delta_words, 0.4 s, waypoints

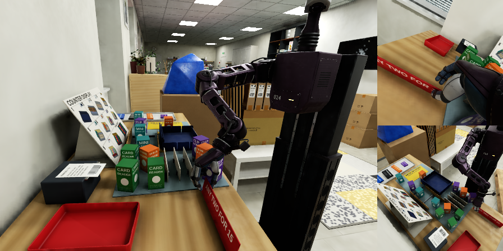R 65 339 464, 1 95 -30, -98 -5 -18, 22, tips 13 22 104, 20 57 105, 5 56 105, -9 34 55, -18 33 48. Base. Camera 386, 1 30 95, 100 -4 0

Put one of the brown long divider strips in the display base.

R left 1 up 28 near 1 close 1t500500501i500499501m500500500r500500500l501500501 B500500500
